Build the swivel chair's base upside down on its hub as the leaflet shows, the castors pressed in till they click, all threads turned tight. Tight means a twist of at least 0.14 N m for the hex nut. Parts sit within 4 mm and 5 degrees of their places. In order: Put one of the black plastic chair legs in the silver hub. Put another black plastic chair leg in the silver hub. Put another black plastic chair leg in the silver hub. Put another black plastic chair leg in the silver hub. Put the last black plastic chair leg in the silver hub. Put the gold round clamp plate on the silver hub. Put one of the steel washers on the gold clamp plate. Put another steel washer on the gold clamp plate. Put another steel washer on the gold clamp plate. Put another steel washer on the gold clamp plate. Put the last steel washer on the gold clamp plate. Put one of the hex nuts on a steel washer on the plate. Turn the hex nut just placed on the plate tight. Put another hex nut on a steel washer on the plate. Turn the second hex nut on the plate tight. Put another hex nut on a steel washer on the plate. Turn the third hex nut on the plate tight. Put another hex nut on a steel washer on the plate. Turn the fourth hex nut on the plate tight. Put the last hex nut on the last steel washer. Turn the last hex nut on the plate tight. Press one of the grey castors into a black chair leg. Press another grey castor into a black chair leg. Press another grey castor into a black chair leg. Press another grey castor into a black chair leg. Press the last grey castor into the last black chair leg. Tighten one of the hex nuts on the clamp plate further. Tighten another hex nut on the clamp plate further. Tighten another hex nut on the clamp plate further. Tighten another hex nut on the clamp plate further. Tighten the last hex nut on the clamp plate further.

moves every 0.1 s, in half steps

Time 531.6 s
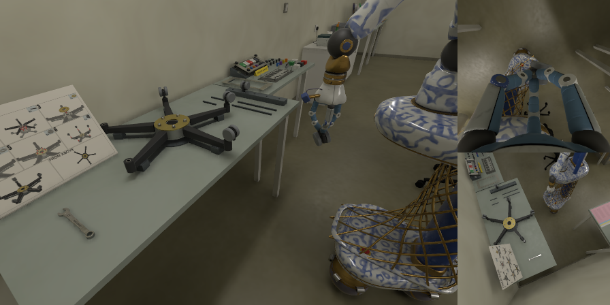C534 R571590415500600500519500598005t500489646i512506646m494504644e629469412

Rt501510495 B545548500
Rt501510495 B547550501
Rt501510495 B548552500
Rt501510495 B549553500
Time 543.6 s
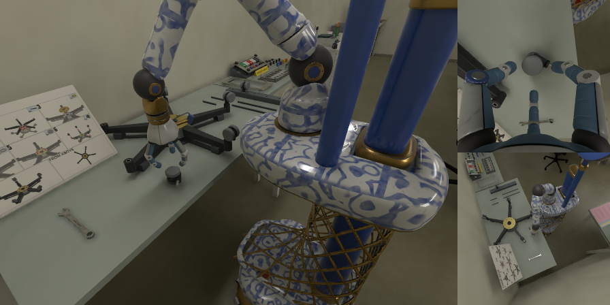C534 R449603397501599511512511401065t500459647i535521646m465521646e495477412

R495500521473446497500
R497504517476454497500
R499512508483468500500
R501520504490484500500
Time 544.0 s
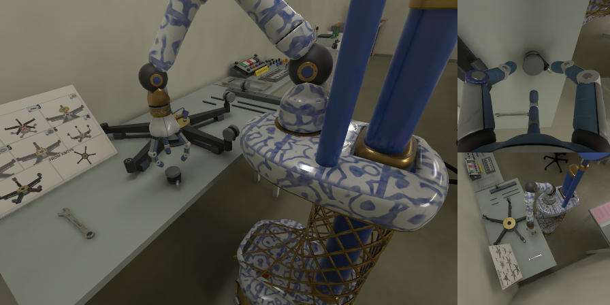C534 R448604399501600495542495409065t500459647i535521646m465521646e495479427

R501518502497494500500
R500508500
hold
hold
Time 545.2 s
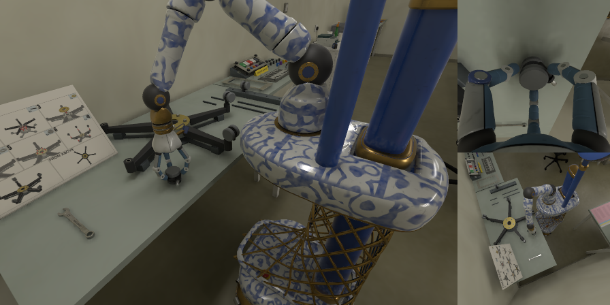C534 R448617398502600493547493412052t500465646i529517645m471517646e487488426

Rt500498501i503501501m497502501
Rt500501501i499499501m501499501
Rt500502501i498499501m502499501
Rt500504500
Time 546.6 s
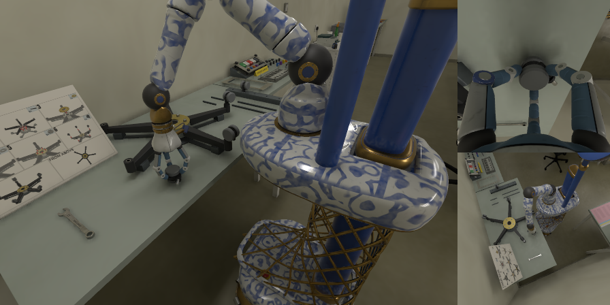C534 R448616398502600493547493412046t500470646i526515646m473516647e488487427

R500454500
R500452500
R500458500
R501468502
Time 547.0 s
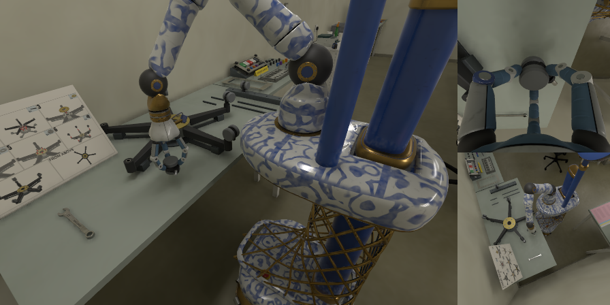C534 R448606398501600493547493412046t500470646i526515646m473516647e493482428

R500482500
R500494500
R500498500
Rt500515495i480490492
R500498500
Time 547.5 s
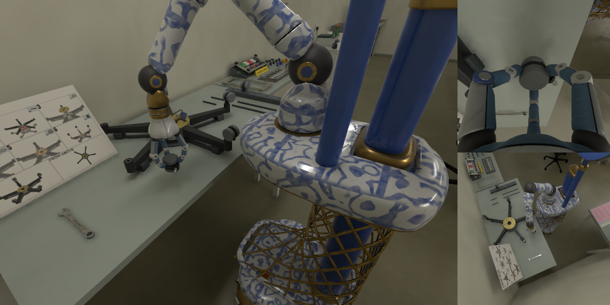C534 R448605398502600493547493412046t500470646i526516646m472516647e494481428

R494492499506498505500
R488486501516494513500
R480482499529490521500
R470478499537486525500
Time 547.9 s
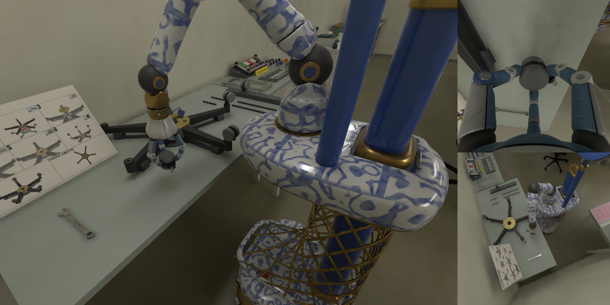C534 R444602399491599508551511415046t500470646i526516646m472516647e496477419

R463478499544484528500
R458478500550484529500
R456480499552484529500
R453480499554484528500m523486489
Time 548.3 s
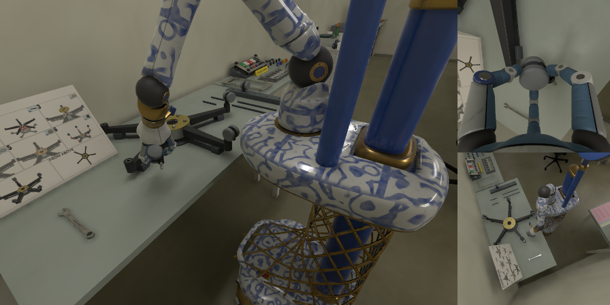C534 R436599400473590534555544429046t500470646i526516646m472516647e497475398

R451482500556484527500
R452484502558486527500
R452486502557488526500
R454486501559488525500
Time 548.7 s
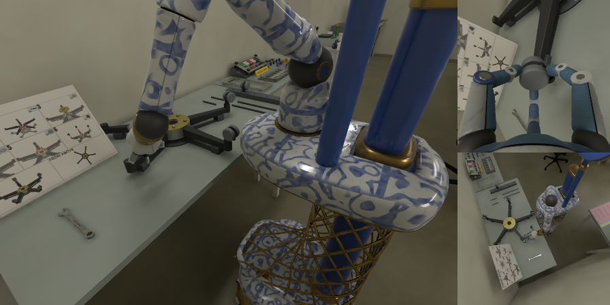C534 R425594401452560564548579463046t500470646i526516646m472516647e493484380

R452486502559490525500
R452488502558492523500
R457494501553494519500
R462498502546496517500
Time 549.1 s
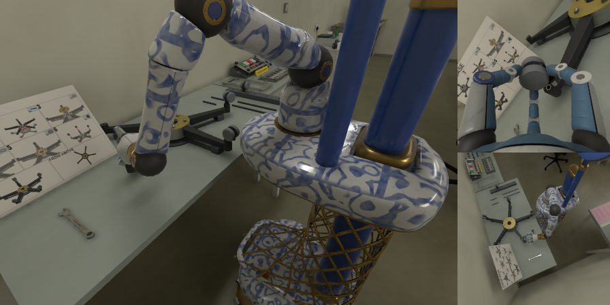C534 R415591402442524578537593499046t500470646i526516646m472516647e488501366

R474502501535496512500
R484506502523498508500
R492502503513498505500
hold
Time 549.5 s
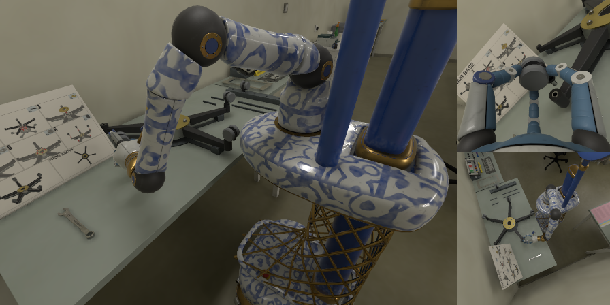C534 R412592402440509580532594513046t500470646i526516646m472516647e486513361

hold
hold
R497506492
R492512486499500498500
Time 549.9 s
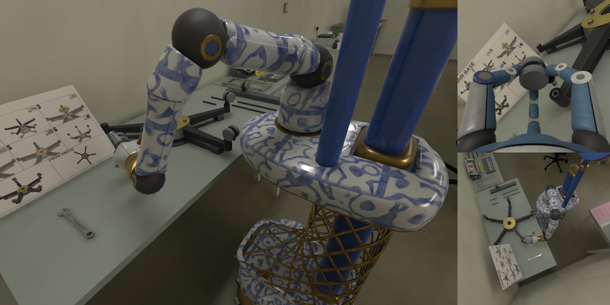C534 R411593401440509580532594513046t500470646i526516646m472516647e486514361

R490514483
R491514484
Rt500514495i480491492m524487488
R498502497
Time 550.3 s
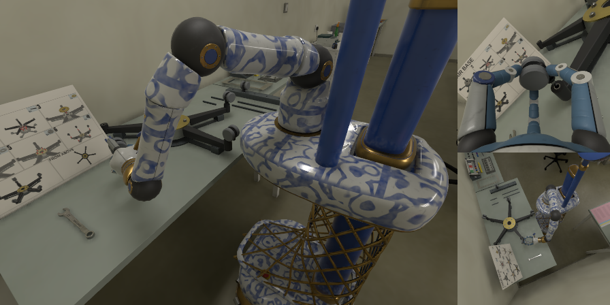C534 R410595399440510580533594513046t500470646i526516646m472516647e486517360

hold
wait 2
R500502500
R500504500
R500506500
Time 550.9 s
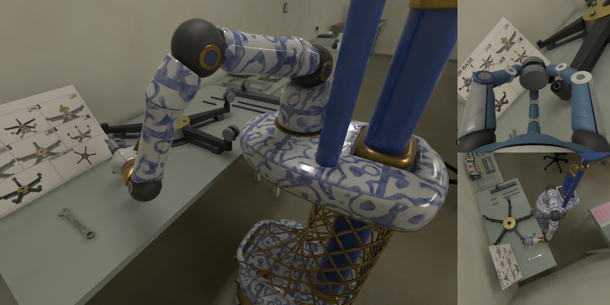C534 R410595399440510579533594513046t500470646i526516646m472516647e485517360

R500506500
R500508500
R500508500
R500508500
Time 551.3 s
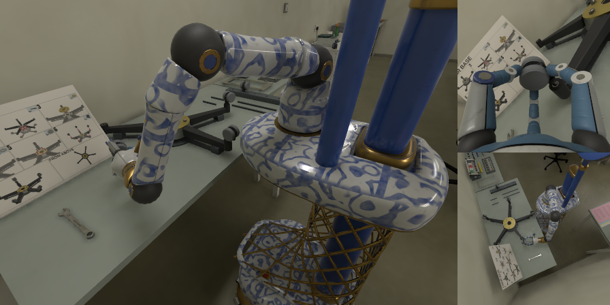C534 R410597399440510580533594513046t500470646i526516646m472517647e485519360

R500510500
R501512502
R501512502
R500510500
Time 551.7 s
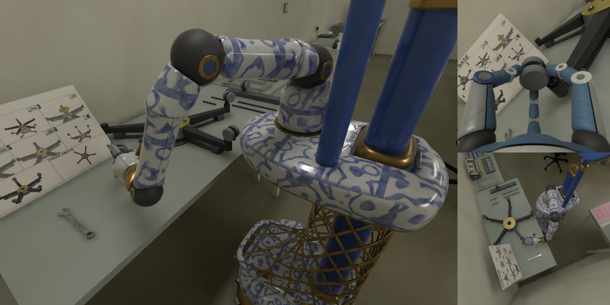C534 R410600399440510580533593513046t500470646i526516646m472517647e485521359

R500510500
R500510500
R500510500
R500506500
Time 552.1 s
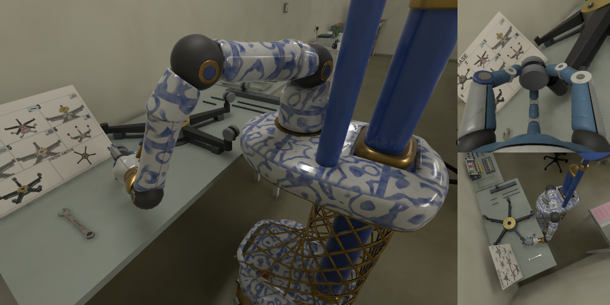C534 R410602399440510580533594513046t500470646i526516646m473516647e484523359

hold
R501504502
R500500500
Ri480493493m524488488
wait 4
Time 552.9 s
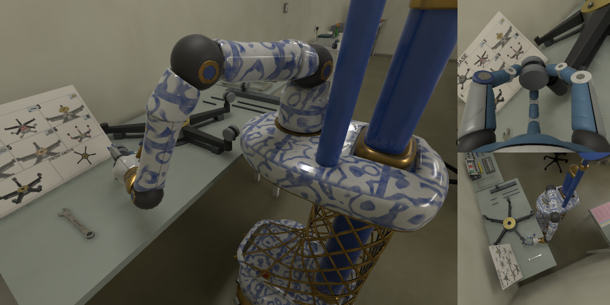C534 R410602399440510580533594513046t500469646i527515646m473516647e484523359

R501500502t500509498i488495497m515492494
Rt500501499i498499499m503499499
Rt500499500i501500500m499500500
Rt500499500i501501500m498501500
Rt500498500i501501500m498502500
Rt500498500i502501500m497502500
R500498500500502500500t500492500i506504500m493504500
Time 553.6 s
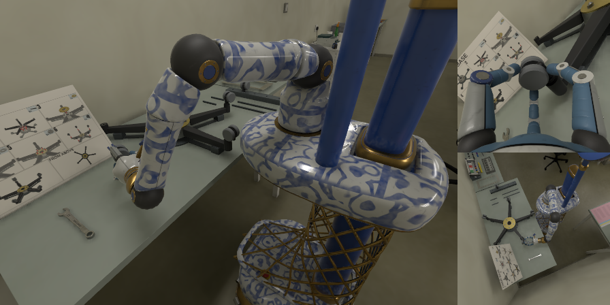C534 R410602399440510579533594513051t500466646i529516646m471517647e484523359

R500498500t500492500i507504500m493504500
hold
hold
Rm499500500
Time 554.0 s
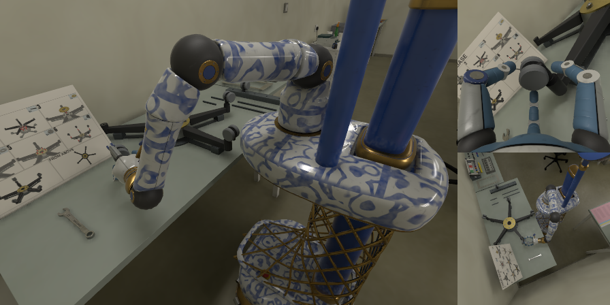C534 R410602399441510580533594513067t500458646i536520646m464521647e484523359

hold
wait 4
R509498489
R518496477
R524496468
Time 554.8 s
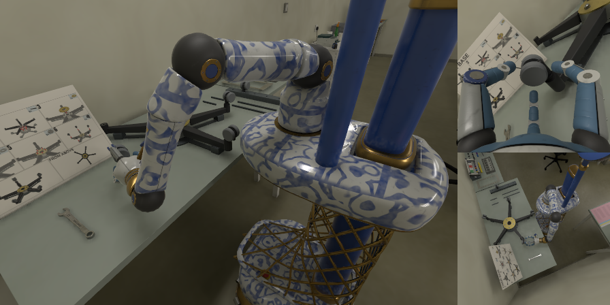C534 R412601396441510580533594513067t500458646i536520646m464521647e485522358

R524496468
R521496471
R517496476
R511498488
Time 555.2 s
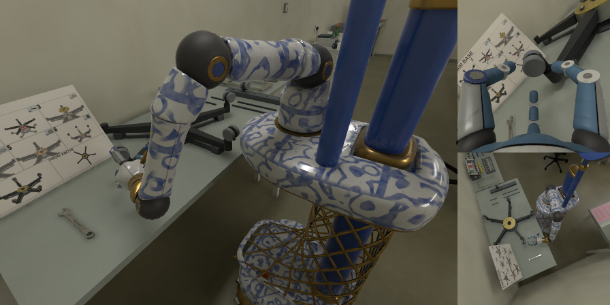C534 R416600390441510580533593513067t500458646i536520646m464521647e488521355

hold
R500500500
hold
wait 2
R500482500
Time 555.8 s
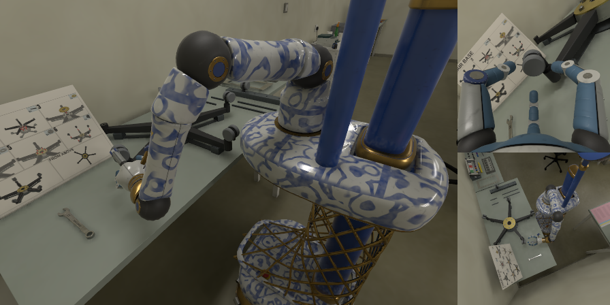C534 R416601390441510580533594513067t500458646i536520646m464521647e488521355

R500466500496500498500m501499499
R497460507473502497500t500501501m501500500
R492462513447506494500t500501500
R488466521427514490500
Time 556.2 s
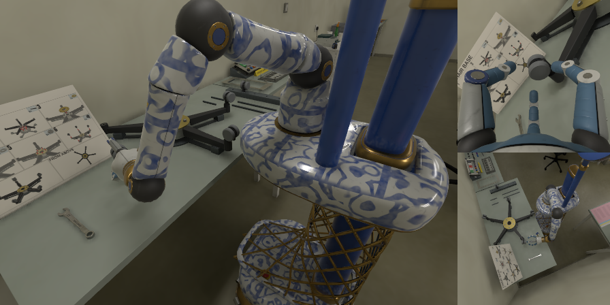C534 R416595390442521579535594501066t500459647i536520646m465520646e489507361

R486468525418520487500
R481470525416526486500
R480472527417530483500
R478474528420534480500
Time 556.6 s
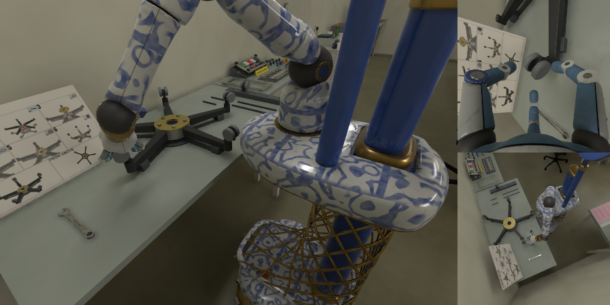C534 R413589395460572557537570438066t500459646i536520646m465521647e490486385

R475476530422536477500
R473480531426540471500
R473484531430542466500
R480500527441536468500
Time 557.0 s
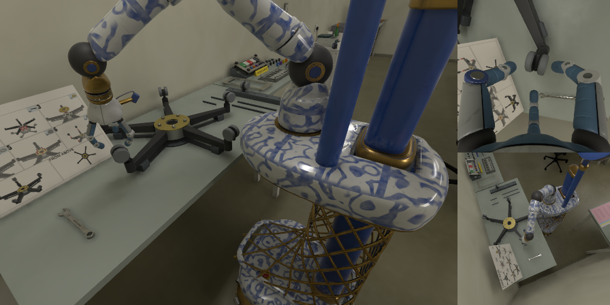C534 R408585400487597519522522405066t500459646i536520646m465521647e486487410

R487518519457526474500
R494530509477514485500
R500530503
R502518499
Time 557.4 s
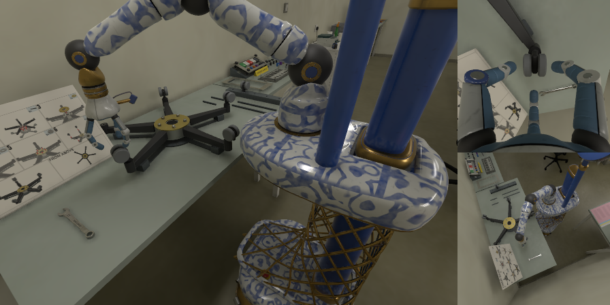C534 R406589402500600500511500401066t500459646i536520646m465521647e480496418

hold
hold
hold
R502512499
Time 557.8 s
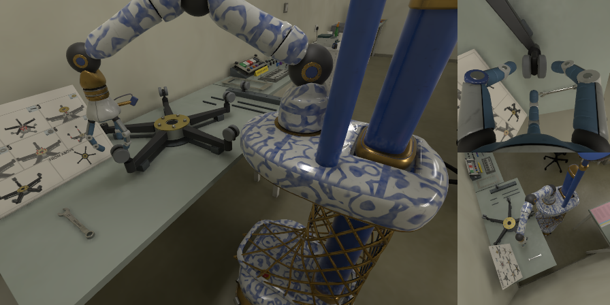C534 R407590402500600500511500401066t500459646i536520646m465521647e480496418

R502524499500498500500
R502536499
R500542500t500502500i498499500m502498500
R500536500t500503500i495498500m505497499
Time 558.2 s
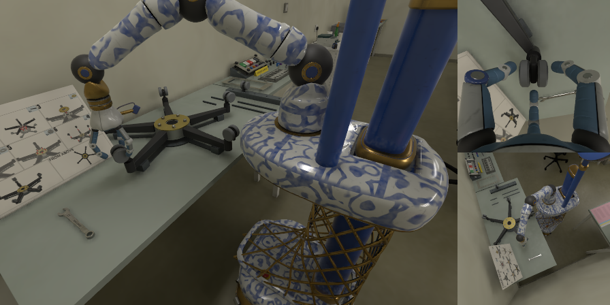C534 R407597402500600500512500401065t500459646i536520646m465521647e478499418

R500526500t500516496i480489494m521488493
Rt500502500i498499500m502499500
R501504502t500511497i487492496m513492496
Rt500497502i504501502m497502503
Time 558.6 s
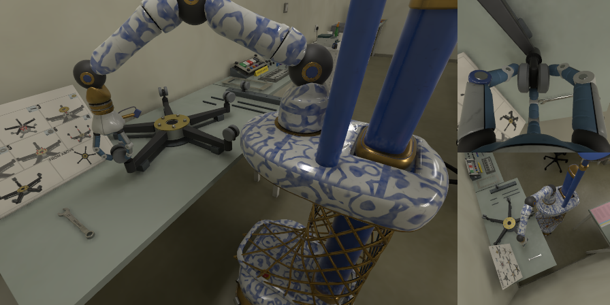C534 R407601402500600500512500401045t500467645i527518645m478513644e478501418

Rt500497501m501499502
Rt500498501i502499501m496502502
R500500500t500516495i481487492m517490492
Rt500532486i462478478m534480477
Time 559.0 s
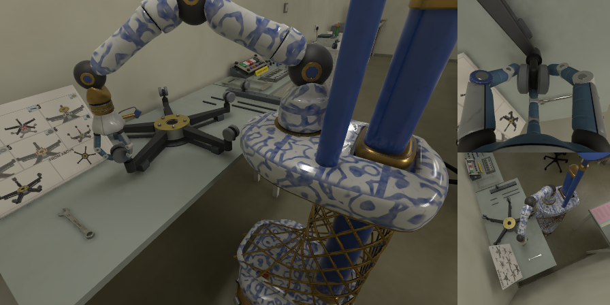C534 R407601402500600500512500401042t500467646i527517646m480511644e478501418

Rt500540478i455473464m541476464
Rm538479467
Ri457472465m537480469
hold
Ri458471465m537480469
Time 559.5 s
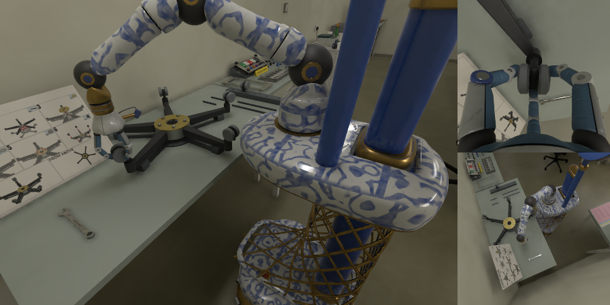C534 R407601402500600500512500401039t500469645i525517645m482510643e478501418

hold
R500498500500498500500
R502500499500486500500
R504500495500472500500
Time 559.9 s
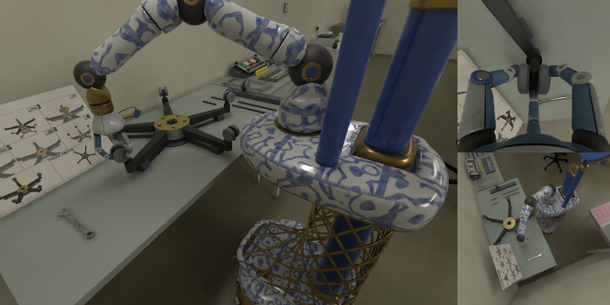C534 R407601402500600500518500402039t500469645i526517645m482510643e478501418

R505500494500466500500
R507498495500464500500i458470464
R505498497500464500500
R505498497500466500500
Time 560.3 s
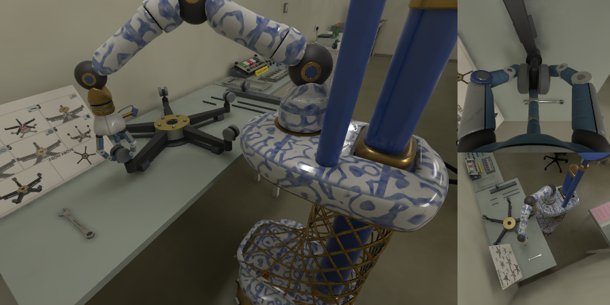C534 R408601401500600500540500409039t500469645i526517645m482510643e478500420

R505500497499466498500
R506500498499464498500
R508500497500464500500i459469464m537481470
R508500497500468500500
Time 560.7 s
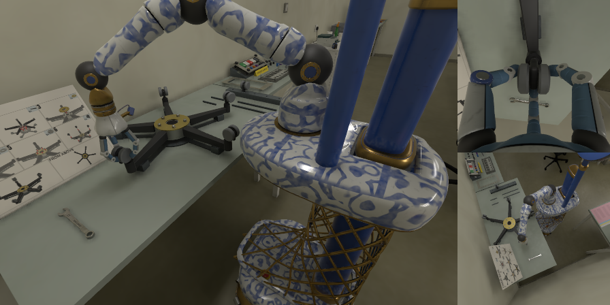C534 R409601400500600500565500424039t500469645i526516645m482510643e478501422

R504498499500480500500
hold
hold
hold
R499500498503500500500
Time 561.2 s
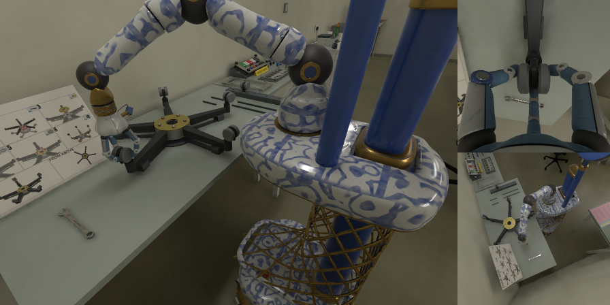C534 R409601400500600500569500428039t500469645i527516645m483510643e478500422

R500502497503498500500
R500506497m535481472
R500510500
R500512500
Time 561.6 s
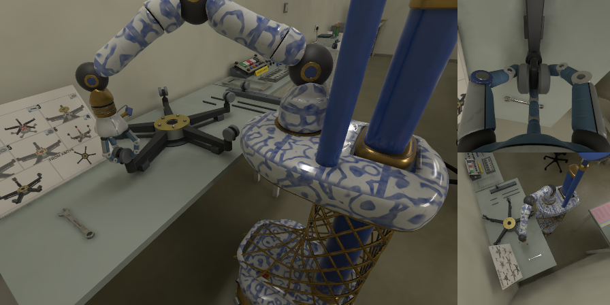C534 R409601400500600501570501428039t500469645i527516645m483511643e478501421

R500518500
R500522500
R500526500i456474466m536478468
R500530500
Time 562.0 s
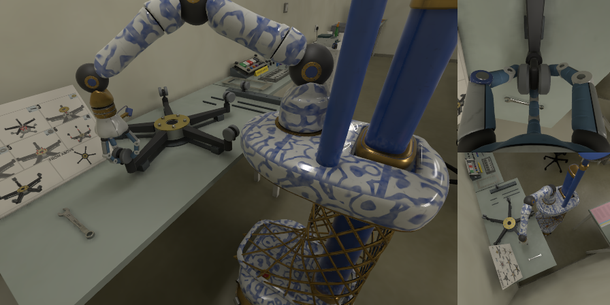C534 R409602400500600502570502428039t500469645i527516645m483511643e478501421

R502532499
R502532499
hold
hold
R502522499
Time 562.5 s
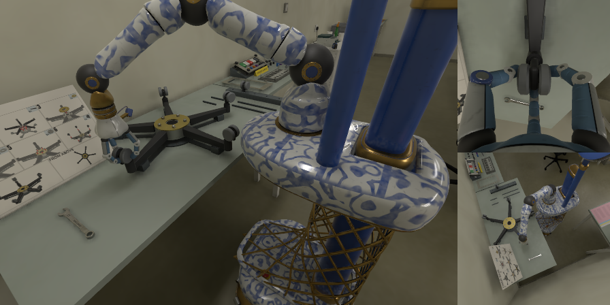C534 R409602400499600502570502429038t500469644i526518645m484510642e478501421

R502510499m535479470
R502500499
R502492499
R502490499
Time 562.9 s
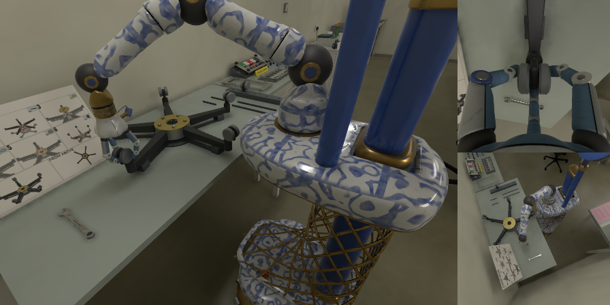C534 R409602400500600502570501429038t500469644i526518645m484510642e478501421

hold
hold
hold
R500496500t500520492i475484487m520488487
R500498500t500499500i499500500m501500500
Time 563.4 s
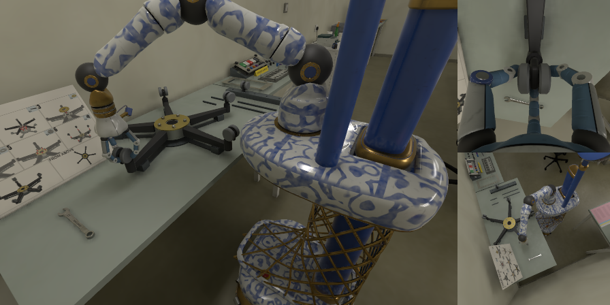C534 R409601400500600501570501429038t500469645i526518645m484510642e478501421

Ri501500500m499500500
R501496502t500499500m499500500
R503488505t500499500i500500499m499501500
R504480509t500498500i501501500m499501500
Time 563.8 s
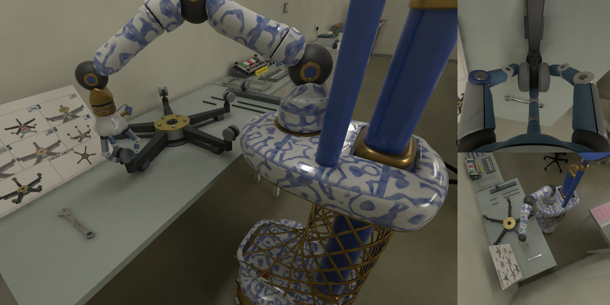C534 R409600400500600501570501428045t500466645i528519646m480512644e478500422

R505476511498502501500t500492500i507502500m488507501
R504478512t500490501i508502501m484509502
R502486506t500494501i506501501m483509502
Rt500499501m492504502
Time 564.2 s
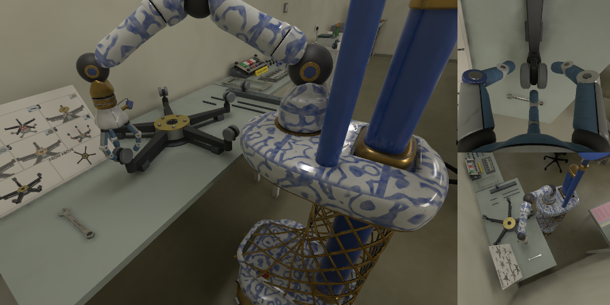C534 R410596402499600500569501428068t500457646i535521647m464521646e480497423

Rt500502501m498501501
Rm502499500
R501498502t500501500
R500488500
R500476500
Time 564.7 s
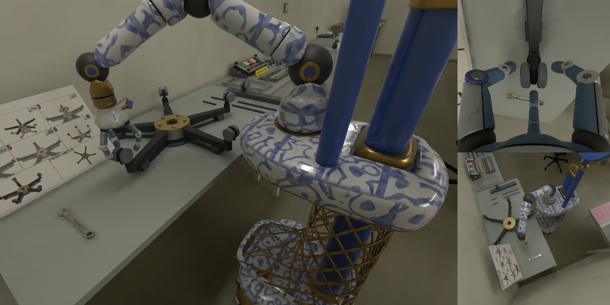C534 R410596402500600500569501428066t500459647i535521647m464521646e481497423

R500466500
R501460502
R500464500
R500474500
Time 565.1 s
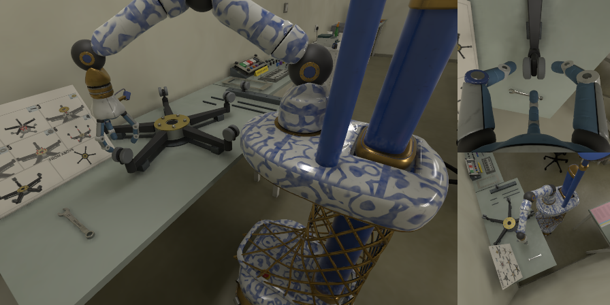C534 R410589402499600500569501428066t500459647i535521647m464521646e483493423

R500488500499500498500
hold
hold
B500499500
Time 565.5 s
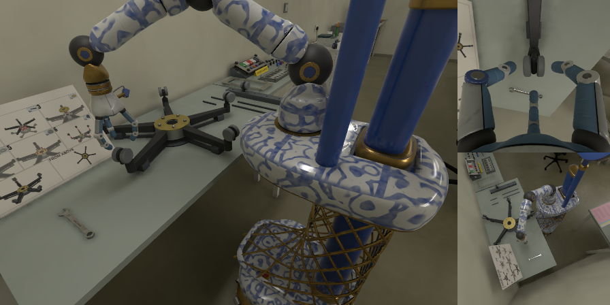C534 R410586402500600500569500428066t500459647i535521647m464521646e483493423

B500491500
B501480500
B501472500
B501476500
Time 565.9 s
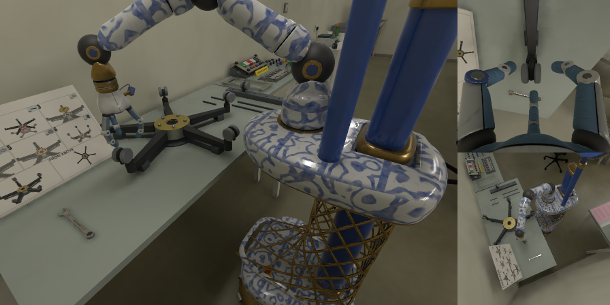C534 R413586406500600500569500428066t500459647i535521647m464521646e486493429

B501487500
B505492500
B510489500
B511486500
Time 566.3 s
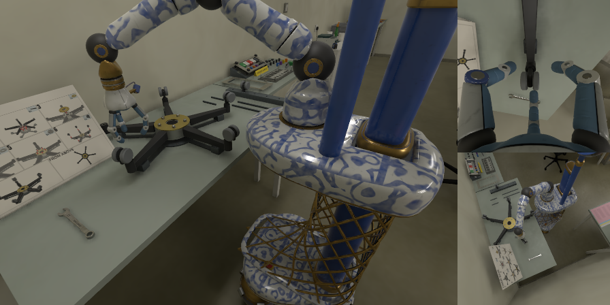C534 R415586413500600500569500428066t500459647i535521647m464521646e488493434

hold
hold
B500500500
B502498500
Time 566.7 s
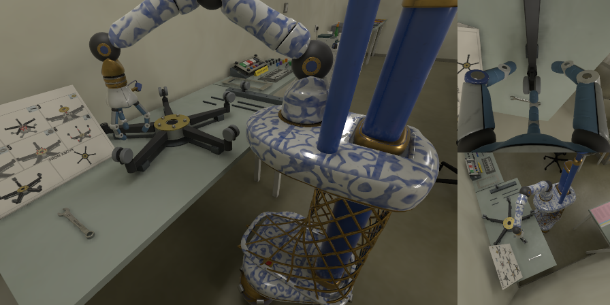C534 R415586415500600500569500428066t500459647i535521647m464521646e488493437

B503496500
B503496500
B503496500
B504495500
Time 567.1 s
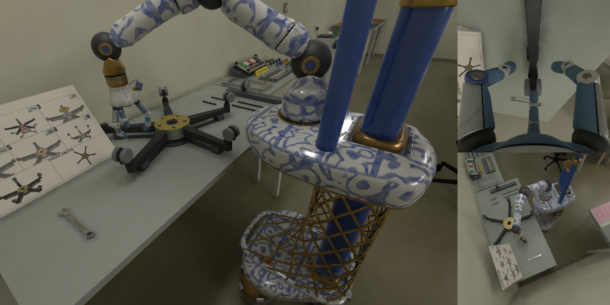C534 R415586418500600500569500428066t500459647i535521647m464521646e488493439

B505494500
B505493500
B505493500
B506493500
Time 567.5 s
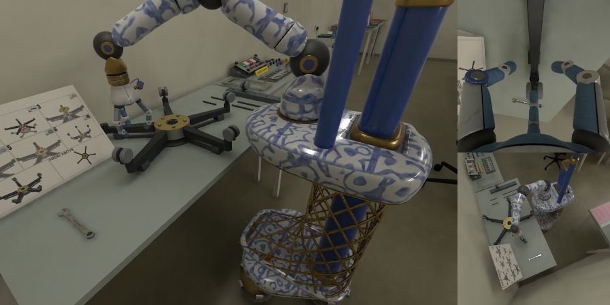C534 R415586421500600500569500428066t500459647i535521647m464521646e488493443

B507492500
B507492500
B506491500
B506491500
